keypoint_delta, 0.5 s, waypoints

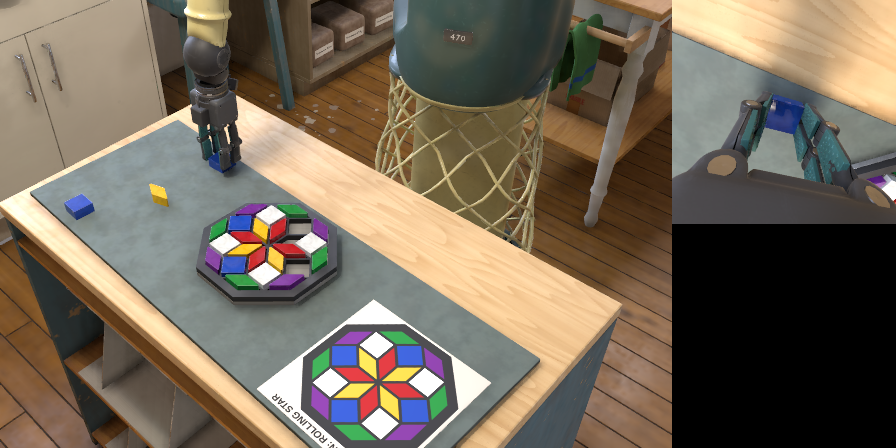R -247 940 1292, 1 100 0, 77 -1 -64, 40. Base. Camera 987, -1 66 75, 100 1 0

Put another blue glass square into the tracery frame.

R535457458498501488499501510 B500500500
